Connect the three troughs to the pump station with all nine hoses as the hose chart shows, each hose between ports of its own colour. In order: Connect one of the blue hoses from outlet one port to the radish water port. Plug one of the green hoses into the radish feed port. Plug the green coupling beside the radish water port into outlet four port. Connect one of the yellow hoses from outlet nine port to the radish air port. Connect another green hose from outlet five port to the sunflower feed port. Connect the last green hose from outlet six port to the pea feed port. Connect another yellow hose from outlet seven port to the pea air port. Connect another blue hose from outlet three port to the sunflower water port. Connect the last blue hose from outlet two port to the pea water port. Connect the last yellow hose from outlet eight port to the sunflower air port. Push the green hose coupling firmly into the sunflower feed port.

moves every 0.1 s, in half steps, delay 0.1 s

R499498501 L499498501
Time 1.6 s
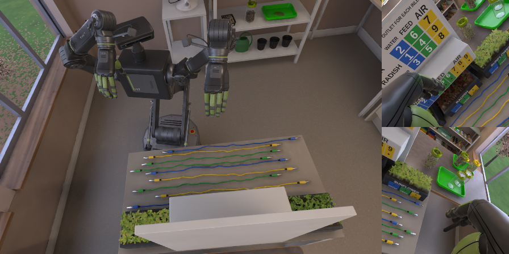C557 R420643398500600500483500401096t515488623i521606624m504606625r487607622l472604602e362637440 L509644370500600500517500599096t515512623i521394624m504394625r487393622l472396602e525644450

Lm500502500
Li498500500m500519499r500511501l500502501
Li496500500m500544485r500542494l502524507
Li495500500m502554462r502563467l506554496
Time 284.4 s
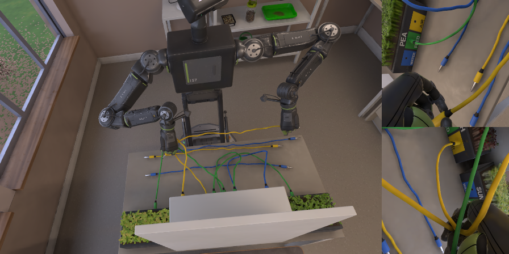C557 R454722367455588512536531412000t514554599i520556611m507545563r490543556l478542550e394690394 L601727390545587520524467591001t518465606i519443608m507455563r490458556l478459551e635650456

Rt506504498i504476481
hold
hold
hold
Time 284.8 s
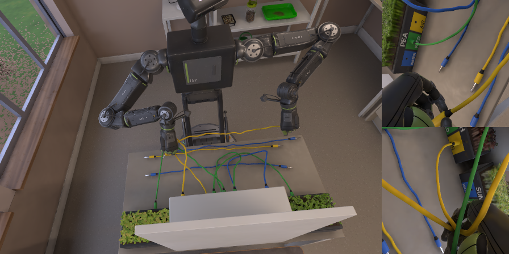C557 R454722367455588512536531412000t514554599i520556611m507545563r490543556l478542550e394690394 L601727390544587520524467591001t518465606i519443608m507455563r490458556l478459551e635650456

hold
hold
hold
hold
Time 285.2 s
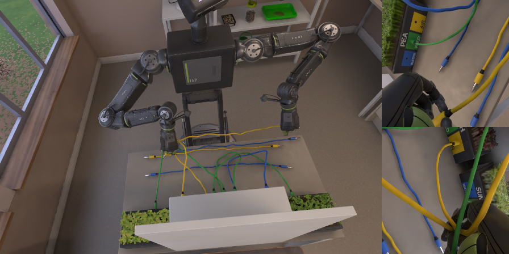C557 R454722367455588512536531412000t514554599i520556611m507545563r490543556l478542550e394690394 L601727390544587520524467591001t518465606i519443608m507455563r490458556l478459551e635650456

hold
hold
hold
hold
Lt503484492i504518487r500499500l500499500
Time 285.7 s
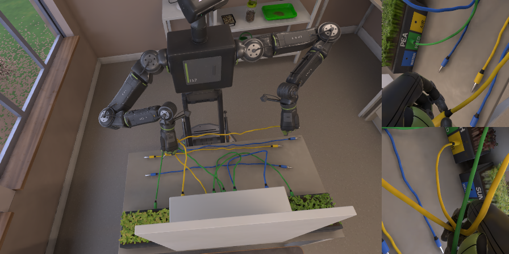C557 R454722367455588512536531412000t514554599i520556611m507545563r490543556l478542550e394690394 L601727390544587520524467591001t518465606i519443608m507455563r490458556l478459551e635650456

hold
hold
hold
hold
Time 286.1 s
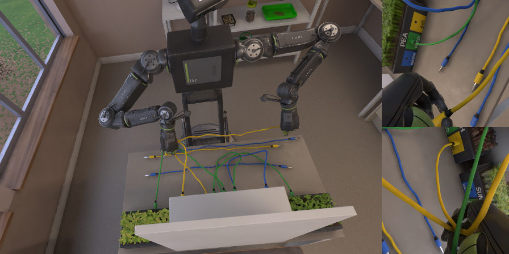C557 R454722367455588512536531412000t514553599i520556611m507545563r490543556l478542550e394690394 L601727390544587520524467591001t518466606i518444608m507455563r490457556l478458551e635650456

hold
hold
hold
hold
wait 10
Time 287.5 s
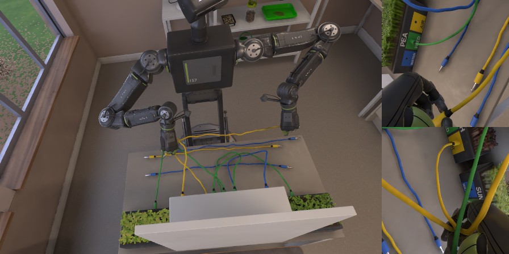C557 R454722367455588512536531412000t514553599i520555611m507545563r490543556l478542550e394690394 L601727390544587520524467591001t518466606i518444608m507455563r490457556l478458551e635650456

hold
hold
hold
hold
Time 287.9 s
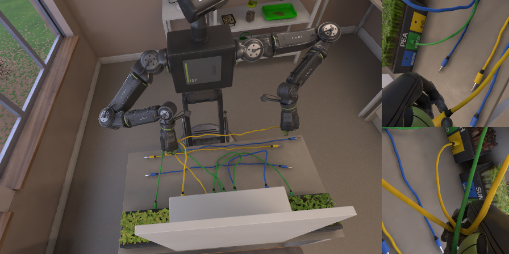C557 R454722367455588512536531412000t514553600i520555611m507545562r490543556l478542550e394690394 L601727390544587520524467591001t518466606i518444608m507455563r490457556l478458551e635650456

hold
R510500504e504492490 L506502500
R513510493e503488486 L513508493
R516522488e509498489 L519512485
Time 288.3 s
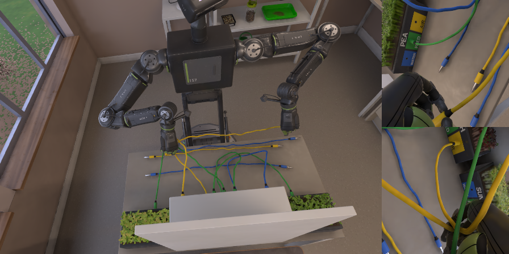C557 R455723367455588512536531412000t515553600i520555611m507545562r490543556l478542550e394689394 L601727389545587520524467591001t518466606i518444608m507455563r490457556l478458551e635650456

R520534481e514512492 L525514477t501485493i504518486
R519542479 L529516472
R517544481 L530516471
R512538486t504506498i504481483 L522512477
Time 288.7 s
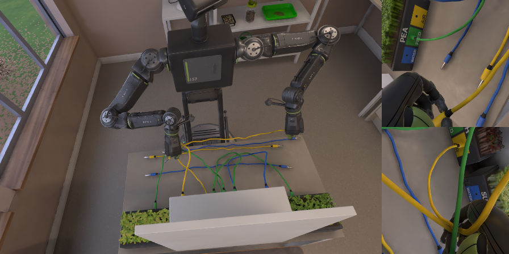C557 R458730364454588511536530412000t515550599i520552611m507545561r490543556l478542550e396690392 L607731385544587520524467591001t518466606i519444608m507455563r490457556l478458551e635653454

R507526493t504503501i503484487 L515508486
R503512500 L506502494
hold
Ri503484486
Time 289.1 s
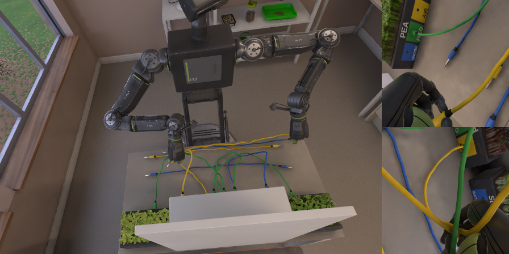C557 R460736362454588511536529412000t515549599i519551611m507545561r490543556l478542550e398693392 L611733381544587520524467591001t518466606i519444608m507455563r490457556l478458551e635655453

hold
hold
R500508503 L501502501
R501518504 L506506500
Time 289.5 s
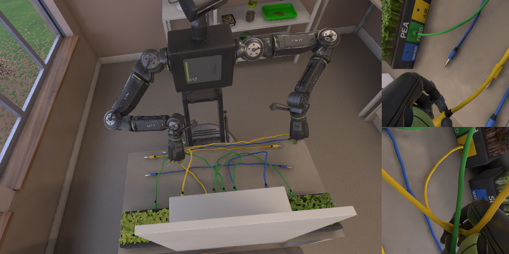C557 R461736362454588510536529412000t516549599i520551611m507545561r490543556l478542550e398693392 L611733381544587520524467591001t518466606i519444608m507455563r490457556l478458551e635655453

R503526509 L508510500
R504532510 L510514502
R504536510 L511516500
R503536509 L511516500
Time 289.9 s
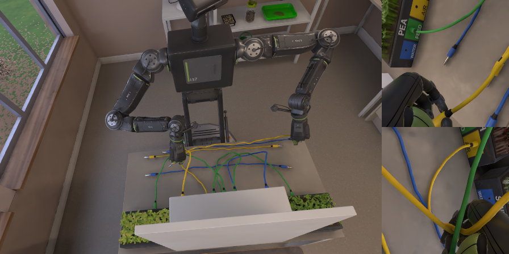C557 R461742363454588510536529411000t516549599i520551611m507545561r490543556l478542550e399696394 L613736381544587520524467591001t518466606i519444608m507455563r490457556l478458551e635655453

R500534508 L510514499
R500532508 L508512500
R500526506t503505500 L507508502
R497520506t504507499i504482484 L504504502
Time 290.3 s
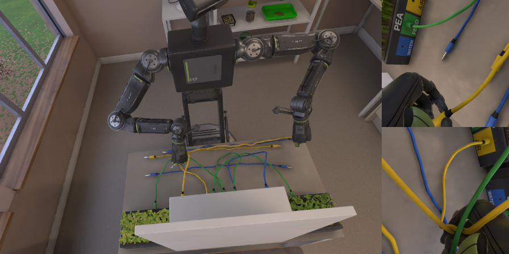C557 R462749364455588511536529411000t516549599i520551611m507545561r490543556l478542550e400699396 L615740381544587520524467591001t518466606i519444608m507455563r490457556l478458551e635656452

R496512507t504508498i504481482 L501500501
Rt504509497i504480481
hold
hold
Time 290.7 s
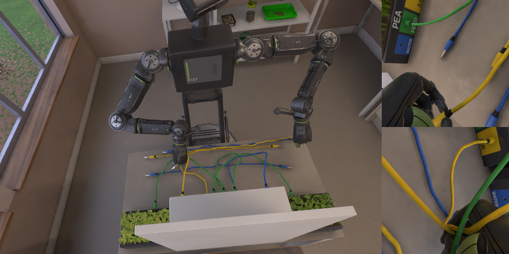C557 R463752364455589511536529411000t516549599i520551611m507545561r490543556l478542550e400700396 L616741380544587520524467591001t518466606i519444608m507455563r490457556l478458551e635656452

hold
hold
hold
Rt503506498i498511505
Ri498509504
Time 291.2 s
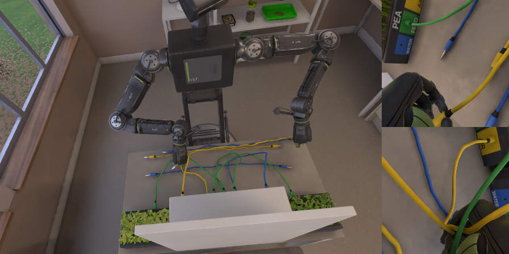C557 R463752364455589511536529411000t516549599i520551611m507545561r490543556l478542550e400700396 L616741380544587520524467591001t518466606i519444608m507455563r490457556l478458551e635656452

Ri499511505
Rt500503498i500512504
Rt499502499i502512504
Rt499501499i502513503
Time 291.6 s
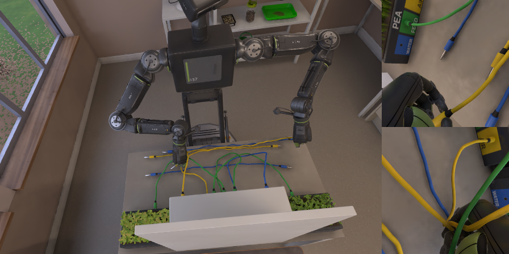C557 R463752364455589511536529411000t519553599i518564617m507545563r490543556l478542550e400700396 L616741381544587520524467591001t518466606i519444608m507455563r490457556l478458551e635656452

Ri500513503
Ri498511502
hold
Ri499503501
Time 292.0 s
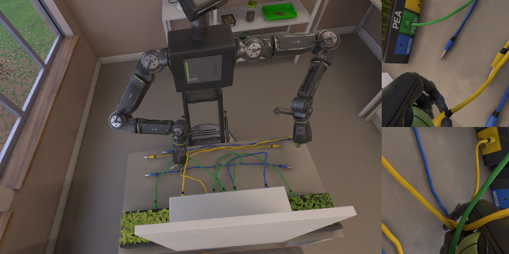C557 R463752364455589511536529411000t519554599i519579621m507545563r490543556l478542550e400700396 L616741380544587520524467591001t518466606i519444608m507455563r490457556l478458551e635656452

Ri501500502
Ri502497502
R494500503i502498502
R492492494i502499502
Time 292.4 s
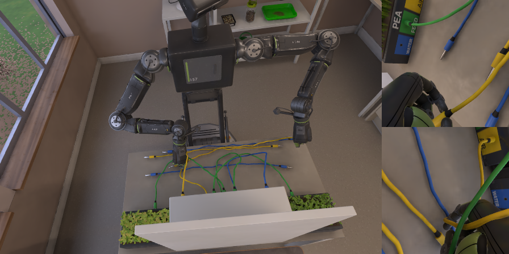C557 R463752364455589511536529411000t519555598i519579623m507545563r490543556l478542550e400700396 L616741380544587520524467591001t518466606i519444608m507455563r490457556l478458551e635656452

R489484486496500498500i501501502 Lt502485494i504518485
R487476474493502496500i501503501
R485470464489502491500
R486466459486502488500e474474502
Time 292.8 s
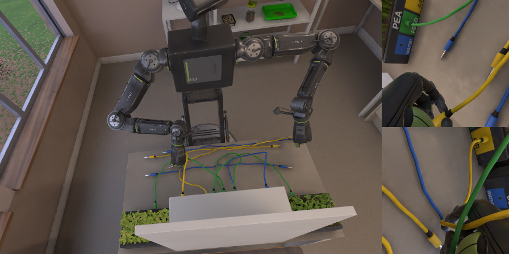C557 R461749361456589509535527410000t518554599i521579625m507545563r490543556l478542550e399698396 L616741381544587520524467591002t518466606i519444608m507455563r490457556l478458551e635656452

R484466457483504485500e473472506
R487468457481506483500
R487470460481506480500
R487476469483506483500
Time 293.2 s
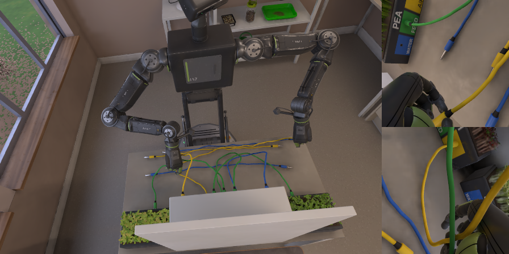C557 R459743351466594500535512407000t518553599i521581625m507545563r490543556l478542550e393693398 L616740380544587520524467591002t518466606i519444608m507455563r490457556l478458551e635656452

R489482477486504488500
R493490487490502493500
hold
hold
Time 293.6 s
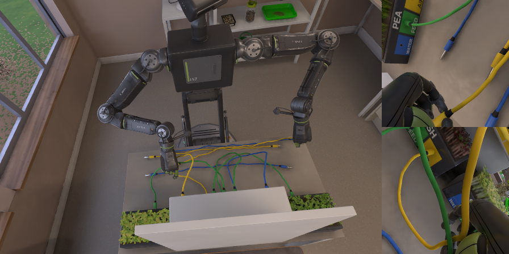C557 R457739345475596491532500405000t518553599i521581625m507545563r490543556l478542550e389691401 L616741381544587520524467591002t518466606i519444608m507455563r490457556l478458551e635656452

hold
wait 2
R501500501
hold
hold
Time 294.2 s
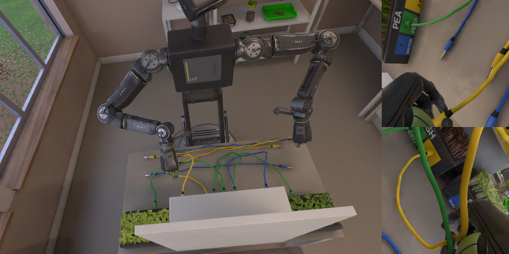C557 R458739345475596491532499405000t518553599i521581625m507545563r490543556l478542550e390691401 L616740381544587520524467591002t518466606i519444608m507455563r490457556l478458551e635656452

hold
Rt498467510i496503490m500499511r500497510l501497508
Rt499441520i495511500
Rt501426513i495525501
Rt502440497l500500503
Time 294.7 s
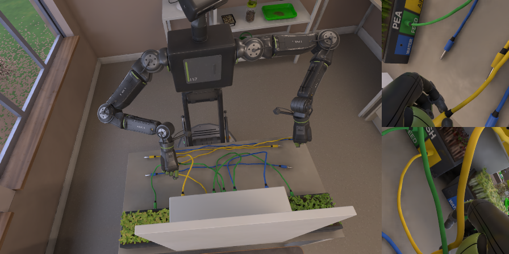C557 R458739345475596491532499405025t516524613i518585621m507543571r490540564l479539557e390692401 L616741381544587520524467591002t518466606i519444608m507455563r490457556l478458551e635656452

Rt503468490
Rt501490494i500502500
Rt499501500
Rt497507504
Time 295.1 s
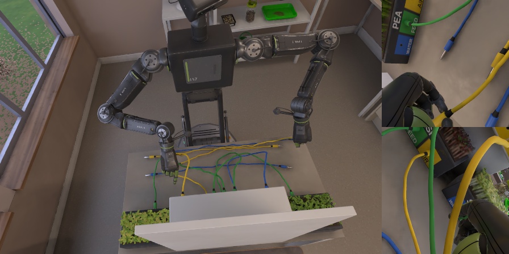C557 R458739345475596491532499405093t520466612i515606623m507544574r490540566l479539560e390692401 L616741380544587520524467591002t518466606i519444608m507455563r490457556l478458551e635656452

Rt497511506
Rt497512506
Rt497512506
Rt498511505
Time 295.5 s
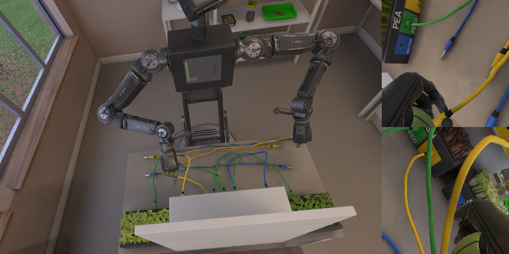C557 R458739345475596491532499405083t517476618i515606624m507544574r490540566l479539560e390692401 L616741380544587520524467591002t518466606i519444608m507455563r490457556l478458551e635656452

R496490501501502499500t498510504
R496474501499502496500t499507502
R497458500497504494500t499505501
R497444500497504491500
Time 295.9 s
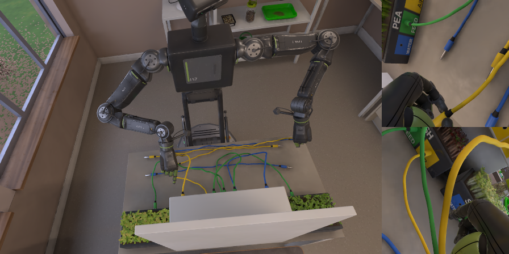C557 R457737345476597491531499405071t514488623i515606624m507544574r490540566l479539560e389691401 L616741380544587520524467591002t518466606i519444608m507455563r490457556l478458551e635656452

R496438498497504491500
R494436497497506491500t501501500
R496436498496506490500t501499499
R496438498496506490500t500496499
